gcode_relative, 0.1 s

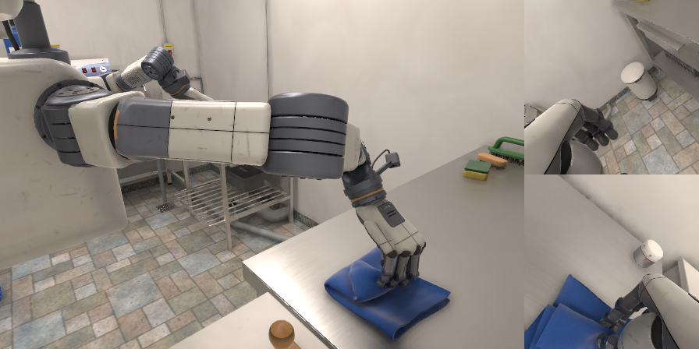R 444 -398 52, 1 -1 -100, -4 -100 1, 3, tips 16 34 125, 21 52 126, 7 52 126, -13 47 122, -28 50 110. L 387 157 199, 0 0 -100, -100 1 0, 42, tips 15 -18 124, 21 -75 125, 4 -76 125, -12 -76 122, -28 -78 109. Camera 3 -632 441, 53 75 -39, 80 -59 -4

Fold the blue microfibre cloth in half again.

T1 G91 G1 X0.8 Y0.6 Z0.3 A-1.4 B0.1 C0.0 S9.6
T1 M100 (thumb) -2.1 -26.0 6.0
T1 M100 (index) 0.9 16.1 2.0
T1 M100 (middle) -0.5 14.1 2.1
T1 M100 (ring) 0.0 11.3 0.9
T1 M100 (little) 0.7 11.5 0.3
T2 G91 G1 X0.0 Y0.0 Z0.0 A0.0 B0.0 C0.0 S42.3
